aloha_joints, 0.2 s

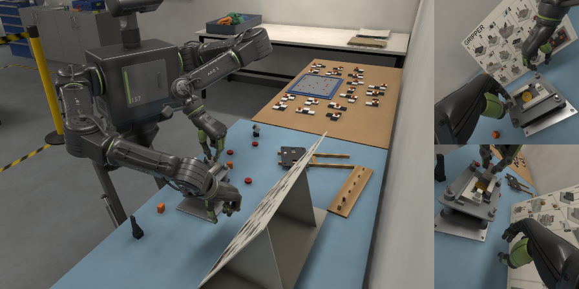R joints 84 18 -95 51 125 -66 -72, 575 -49 58, 0 0 -100, -10 99 0, 31, tips 15 24 125, 24 70 125, 6 69 125, -10 40 66, -21 39 59. L joints 109 16 -109 119 67 -92 128, 427 37 141, 5 0 -100, -92 -39 -5, 0, tips 15 -37 124, 16 -56 125, 7 -45 63, -10 -43 56, -22 -42 51. Torso joints 375. Base. Camera 1116 -468 673, -69 52 -50, 61 79 -2
[1.905, 0.272, -1.896, 2.085, 1.165, -1.612, 2.229, 0.00, 0.015, -0.037, 0.124, 0.016, -0.056, 0.125, 0.007, -0.045, 0.063, -0.010, -0.043, 0.056, -0.022, -0.042, 0.051, 1.465, 0.309, -1.653, 0.895, 2.184, -1.155, -1.264, 0.32, 0.015, 0.024, 0.125, 0.024, 0.070, 0.125, 0.006, 0.069, 0.125, -0.010, 0.040, 0.066, -0.021, 0.039, 0.059, 0.375, 0.000, 0.000, 0.000]

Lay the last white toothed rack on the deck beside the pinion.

[1.895, 0.267, -1.884, 2.063, 1.195, -1.629, 2.259, 0.00, 0.017, -0.050, 0.119, 0.018, -0.044, 0.121, 0.007, -0.045, 0.062, -0.010, -0.043, 0.056, -0.021, -0.042, 0.051, 1.465, 0.309, -1.653, 0.895, 2.184, -1.155, -1.264, 0.32, 0.015, 0.024, 0.125, 0.024, 0.070, 0.125, 0.006, 0.069, 0.125, -0.010, 0.040, 0.066, -0.021, 0.039, 0.059, 0.375, 0.000, 0.000, 0.000]
